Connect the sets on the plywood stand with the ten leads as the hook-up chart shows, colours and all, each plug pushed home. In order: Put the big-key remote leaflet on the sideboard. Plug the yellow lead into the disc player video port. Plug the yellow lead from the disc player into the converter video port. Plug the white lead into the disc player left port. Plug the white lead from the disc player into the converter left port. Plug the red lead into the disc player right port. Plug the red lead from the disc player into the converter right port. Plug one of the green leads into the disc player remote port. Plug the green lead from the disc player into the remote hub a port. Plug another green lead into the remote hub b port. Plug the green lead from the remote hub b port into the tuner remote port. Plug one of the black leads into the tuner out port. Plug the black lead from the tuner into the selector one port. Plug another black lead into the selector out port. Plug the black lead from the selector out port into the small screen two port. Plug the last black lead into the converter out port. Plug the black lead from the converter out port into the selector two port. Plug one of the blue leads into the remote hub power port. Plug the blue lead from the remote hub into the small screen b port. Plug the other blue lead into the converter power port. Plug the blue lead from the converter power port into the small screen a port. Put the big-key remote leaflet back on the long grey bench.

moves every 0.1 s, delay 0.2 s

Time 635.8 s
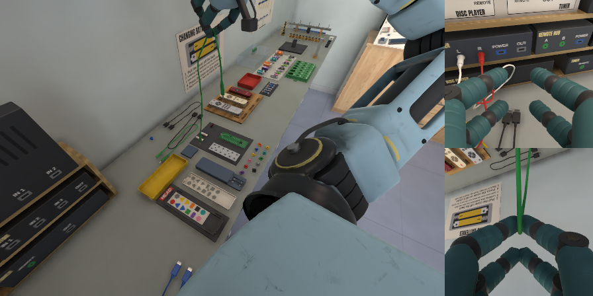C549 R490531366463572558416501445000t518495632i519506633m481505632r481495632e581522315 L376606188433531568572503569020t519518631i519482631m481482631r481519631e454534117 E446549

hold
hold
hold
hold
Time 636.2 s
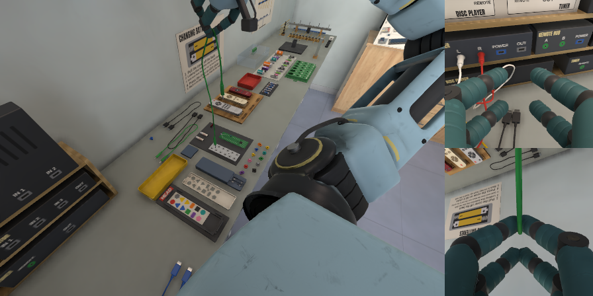C549 R490531366463572558416501445000t518495632i519506633m481505632r481495632e581522315 L376606188433531568572503569020t519518631i519482631m481482631r481519631e454534117 E446549

hold
hold
hold
hold
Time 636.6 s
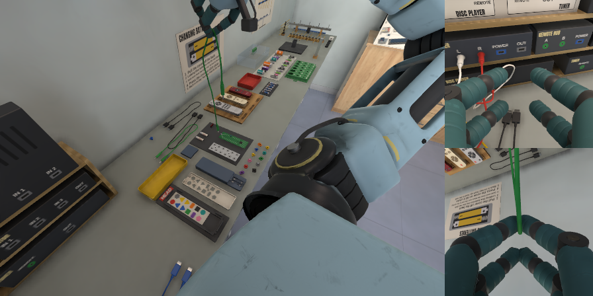C549 R490531366463572558416501445000t518495632i519506633m481505632r481495632e581522315 L376606188433531568572503569020t519518631i519482631m481482631r481519631e454534117 E446549

hold
hold
hold
hold
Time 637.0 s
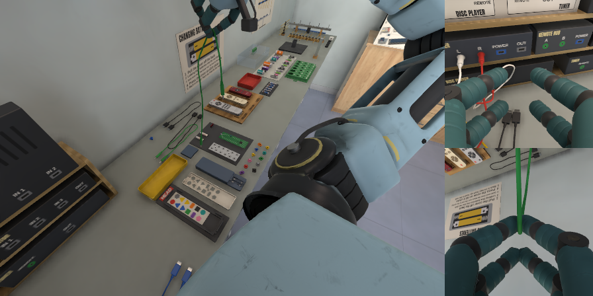C549 R490531366463572558416501445000t518495632i519506633m481505632r481495632e581522315 L376606188433531568572503569020t519518631i519482631m481482631r481519631e454534117 E446549

hold
hold
hold
hold
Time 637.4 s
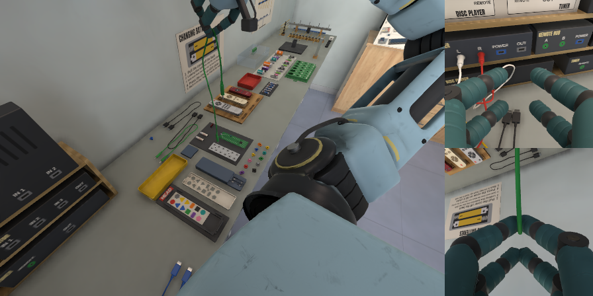C549 R490531366463572558416501445000t518495632i519506633m481505632r481495632e581522315 L376606188433531568572503569020t519518631i519482631m481482631r481519631e454534117 E446549

hold
hold
hold
hold
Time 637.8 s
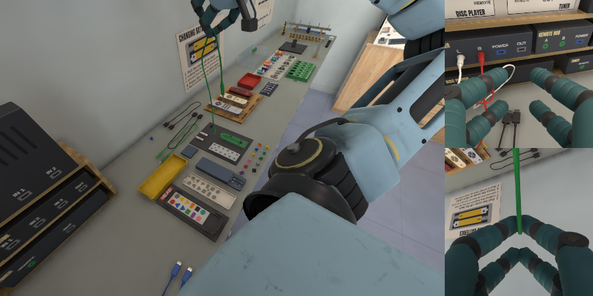C549 R490531366463572558416501445000t518495632i519506633m481505632r481495632e581522315 L376606188433531568572503569020t519518631i519482631m481482631r481519631e454534117 E446549

hold
hold
hold
hold
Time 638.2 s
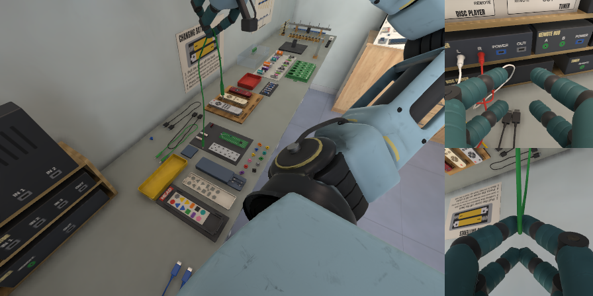C549 R490531366463572558416501445000t518495632i519506633m481505632r481495632e581522315 L376606188433531568572503569020t519518631i519482631m481482631r481519631e454534117 E446549

hold
hold
hold
hold
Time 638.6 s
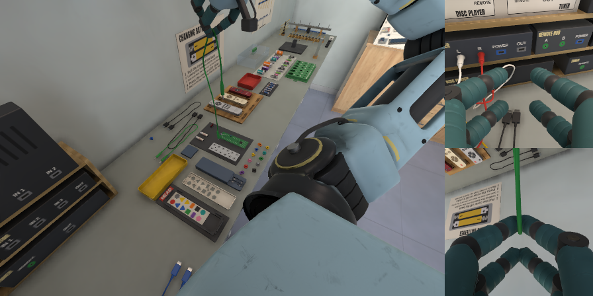C549 R490531366463572558416501445000t518495632i519506633m481505632r481495632e581522315 L376606188433531568572503569020t519518631i519482631m481482631r481519631e454534117 E446549

hold
hold
hold
hold
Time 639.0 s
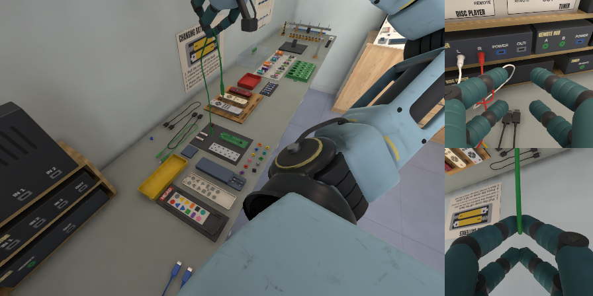C549 R490531366463572558416501445000t518495632i519506633m481505632r481495632e581522315 L376606188433531568572503569020t519518631i519482631m481482631r481519631e454534117 E446549

hold
hold
hold
hold
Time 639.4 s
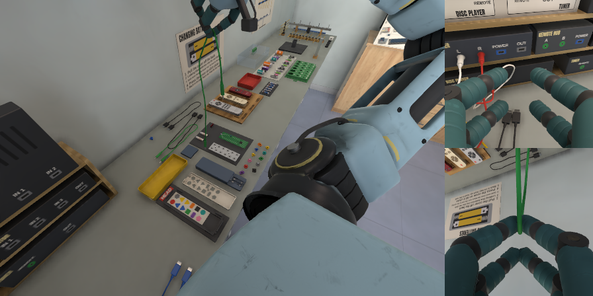C549 R490531366463572558416501445000t518495632i519506633m481505632r481495632e581522315 L376606188433531568572503569020t519518631i519482631m481482631r481519631e454534117 E446549

hold
hold
Re498511512
Re493526528
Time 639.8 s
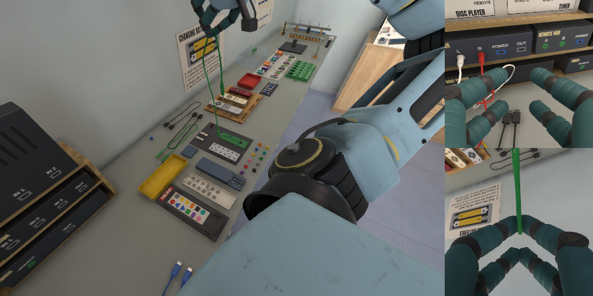C549 R490531366463572558416501445000t518495632i519506633m481505632r481495632e581522315 L376606188433531568572503569020t519518631i519482631m481482631r481519631e454534117 E446549

Re486540541
Re478546546
Re471547545
Re469542539
